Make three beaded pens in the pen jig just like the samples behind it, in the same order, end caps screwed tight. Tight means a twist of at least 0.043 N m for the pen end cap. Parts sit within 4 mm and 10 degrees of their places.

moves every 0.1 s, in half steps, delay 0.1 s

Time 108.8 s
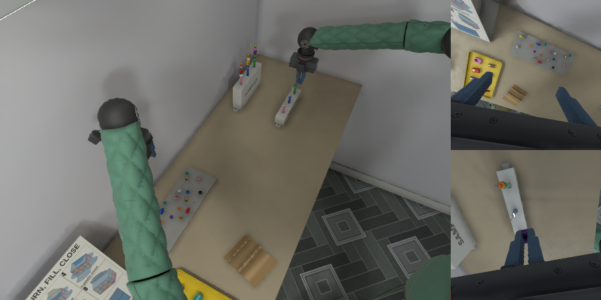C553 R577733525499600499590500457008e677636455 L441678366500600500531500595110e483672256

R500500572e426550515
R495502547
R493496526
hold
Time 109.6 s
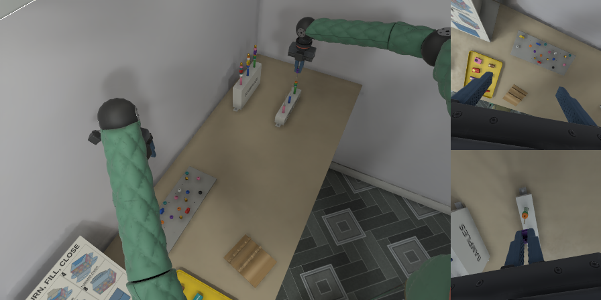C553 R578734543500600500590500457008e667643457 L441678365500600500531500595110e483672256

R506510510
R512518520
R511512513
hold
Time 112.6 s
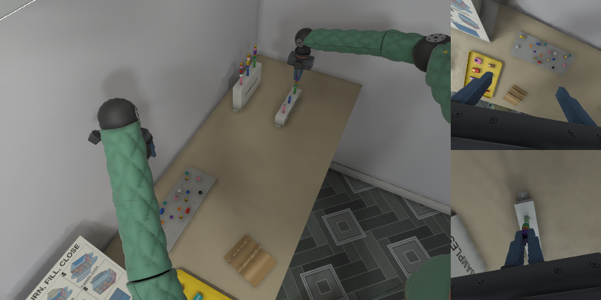C553 R579748546500600500590500457008e662649457 L440678366500600500531500595110e483672256

hold
hold
R501494498500500500510
hold
hold
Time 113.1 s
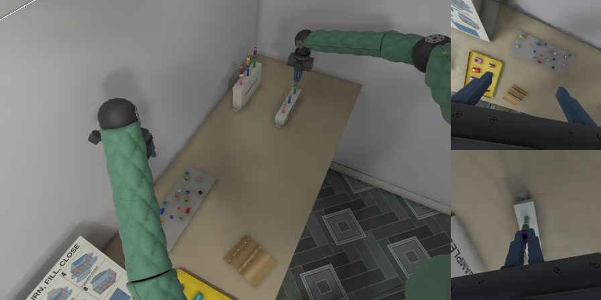C553 R579749546500600500590500457008e662649457 L441678365500600500531500595110e483672256

hold
R502492496
R502478496
R503458495
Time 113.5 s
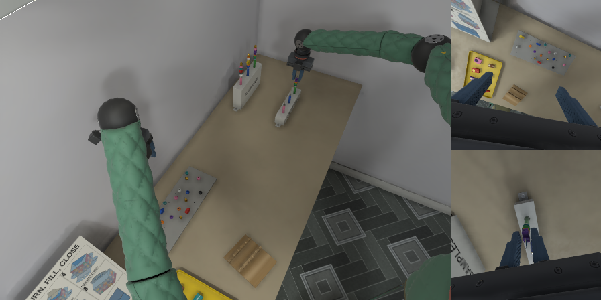C553 R579748546500600500590500457018e662649457 L440678366500600500531500595110e483672256

R506434489
R508420477502502501500
R511444445500506500500
R509478410500510500500
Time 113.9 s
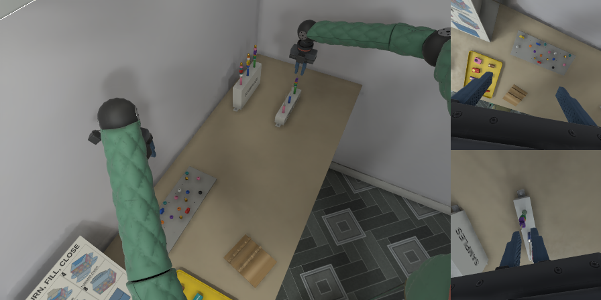C553 R580735542499600501590501456018e668643457 L441678366500600500531500595110e483672256

R493498394500510500500
R478500393500510500505
R468502394498510499500
R467504396497512501500
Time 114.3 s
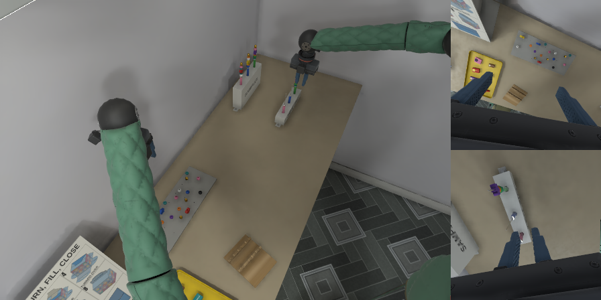C553 R577734520500600501586501449023e678635455 L441678365500600500531500595110e483672256

R456508400499512502500
R445508403500514500500
R437512414498514499500
R428518419497512501500
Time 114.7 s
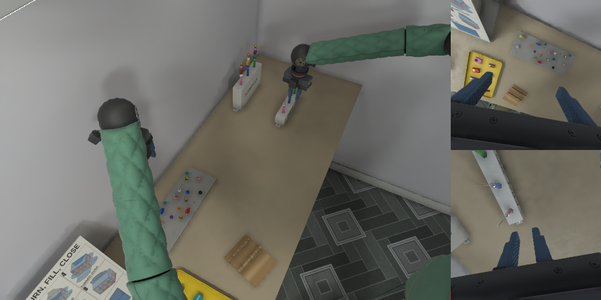C553 R566737499500600501580501440023e679635455 L441678365500600500531500595110e483672256

R425520428499510502503
R422520429500508500500e427552513
R422520434500508500496
R415516434500508500496
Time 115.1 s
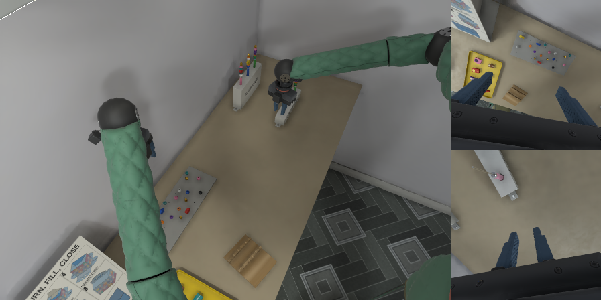C553 R550742484500600500576501435026e669643457 L440678366500600500531500595110e483672256

R418520434500508500500
R418520433500510500500
R419522434500510500500
R418522433502510501500
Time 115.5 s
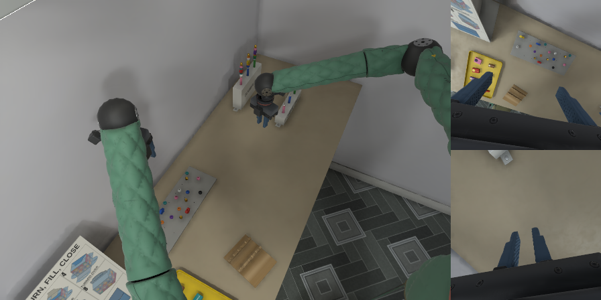C553 R531747470500600500571500429022e654653458 L440678365500600500531500595110e483672256

R418522436502510501500
R417524435499512502505
R418522436499512502500e404550485
R419522434500510500497e401546481
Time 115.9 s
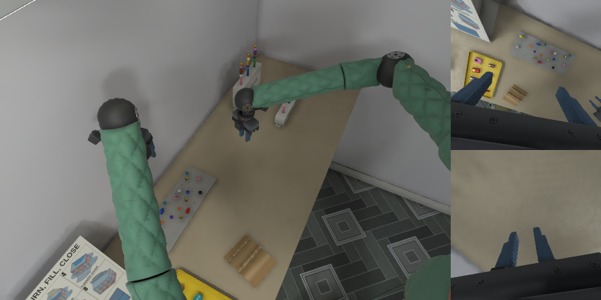C553 R512753456500600500565500424027e638663457 L440678365500600500531500595110e483672256

R418520436502510501500
R418520436502510501500
R418522433500510500500
R421522435500510500500
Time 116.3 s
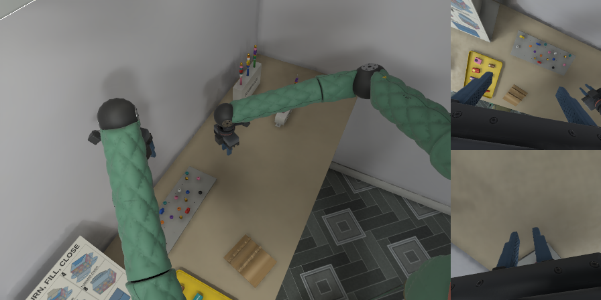C553 R494759442500600500558500419024e620672452 L440678365500600500531500595110e483672256

R420522437502510501500
R417522438502510501500e400540454
R421524440499510502500e401534452
R431526447499508502504
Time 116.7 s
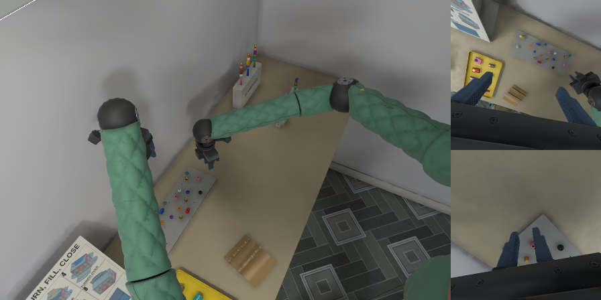C553 R475765429500600500552500415024e601680445 L440678365500600500531500595110e483672256

R453526461502506501500
R475524475502504501500
R492512489502502501497
hold
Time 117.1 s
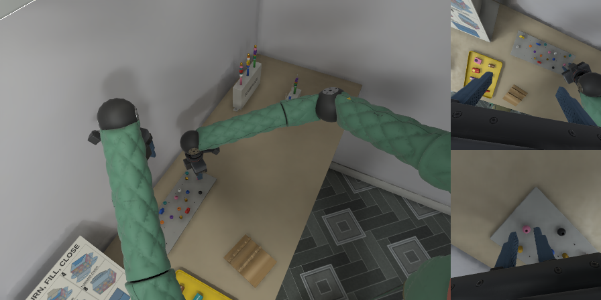C553 R466771422500600500548500412028e589685438 L440678365500600500531500595110e483672256

hold
hold
hold
hold
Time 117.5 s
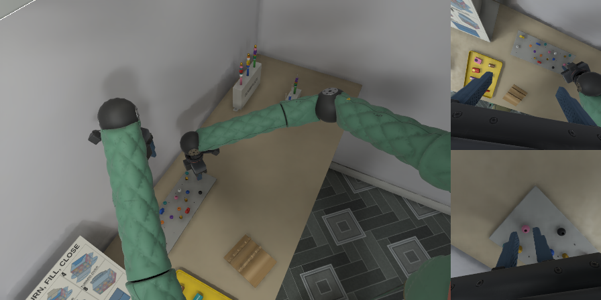C553 R466771422500600501548501412025e589685438 L441678365500600500531500595110e483672256

hold
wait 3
R501498498
R500498500
hold
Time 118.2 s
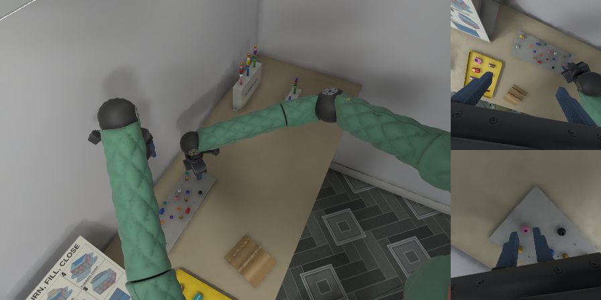C553 R466771422500600501548501412025e589685438 L441678365500600500531500595110e483672256

hold
hold
R504506497
R504518497
R502522496
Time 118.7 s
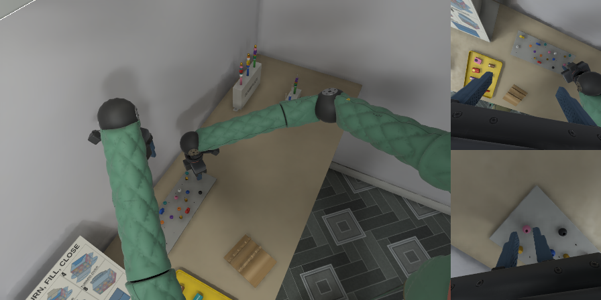C553 R466772422500600501548501412025e589686438 L441678365500600500531500595110e483672256

R502518496
R502512496
hold
hold
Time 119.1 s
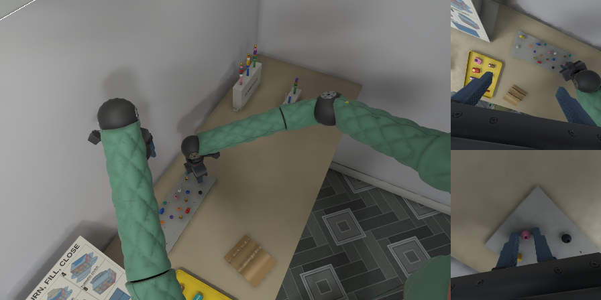C553 R466777422500600501548501412025e588688437 L440678366500600500531500595110e483672256

R501496498500500500487
hold
hold
hold
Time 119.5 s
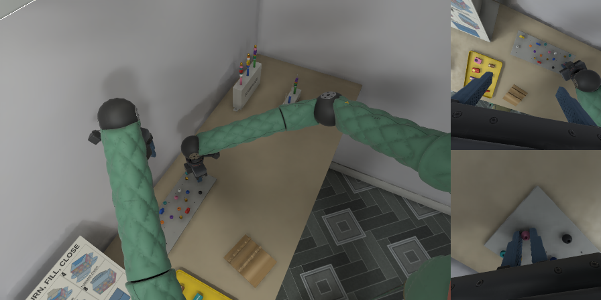C553 R466777422500600501548501412015e588688436 L441678365500600500531500595110e483672256

R502492496
R502474496
R503454499
R503448499
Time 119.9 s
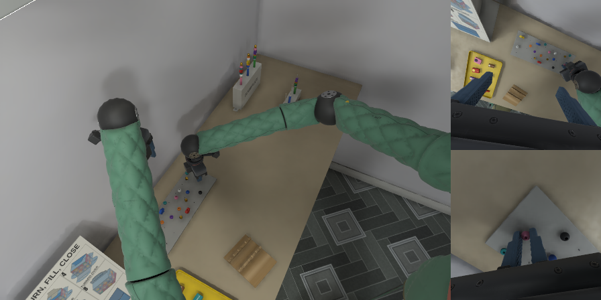C553 R466774422500600501548501412014e589687437 L440678366500600500531500595110e483672256

R502454496
R502474496
hold
hold
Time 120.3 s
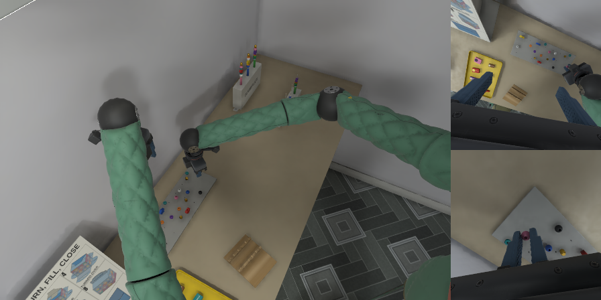C553 R466767422500600501548501412014e590684439 L441678365500600500531500595110e483672256

hold
hold
R521490511500498500500
R544484528500496500500e524488515
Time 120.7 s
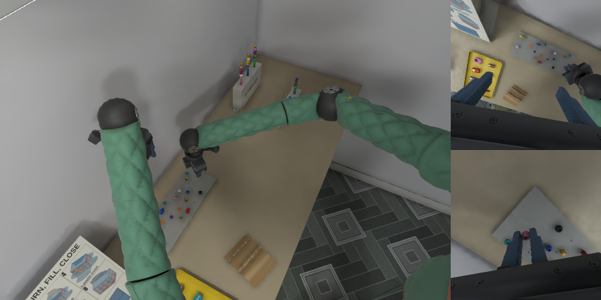C553 R466767422500600501549501413014e590684439 L440678366500600500531500595110e483672256

R565476548500492500500
R578472557500490500500
R587470562500490500500
R586470559500490500500
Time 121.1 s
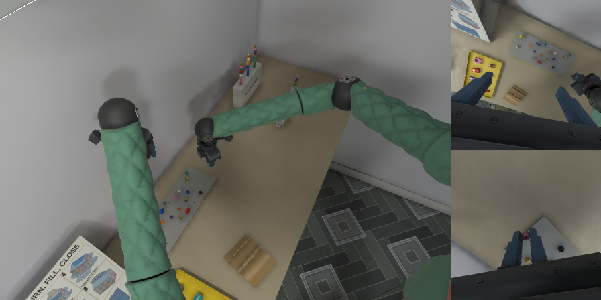C553 R481763433500600501554501416014e603679446 L441678366500600500531500595110e483672256

R584468559500490500500
R584468559498490499500
R583468560498490499500e564466520
R585468561500490500500
